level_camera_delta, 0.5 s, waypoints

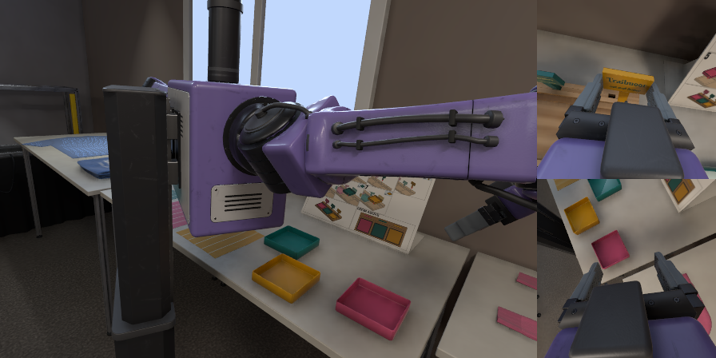R 406 227 527, -35 77 54, 84 0 55, 94. L 30 319 1202, 55 55 63, 75 0 -66, 79. Base. Camera 473, 2 29 96, 100 -8 0

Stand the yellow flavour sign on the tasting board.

R500500500 L483522525520500482491 B500500500
